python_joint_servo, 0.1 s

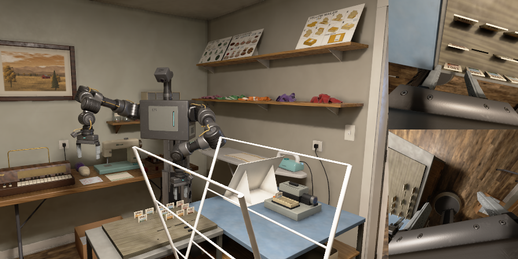R joints 113 27 -118 88 -73 21 150, 580 -256 1146, 0 0 -100, 0 -100 0, 110. L joints 75 30 -115 119 -67 -27 48, 360 206 884, 0 0 -100, 78 -63 0, 56. Torso joints 873. Base. Camera 1836 760 1502, -94 -30 -14, -30 95 0
right.servo_j([1.964, 0.469, -2.061, 1.544, -1.276, 0.358, 2.612])
right.gripper.move(0.110)
left.servo_j([1.307, 0.516, -2.009, 2.082, -1.169, -0.475, 0.838])
left.gripper.move(0.056)
torso.move(0.873)
base.move(0.000, 0.000, 0.000)

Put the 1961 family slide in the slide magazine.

right.servo_j([1.964, 0.469, -2.062, 1.542, -1.276, 0.359, 2.611])
left.servo_j([1.274, 0.513, -2.012, 2.041, -1.145, -0.492, 0.797])
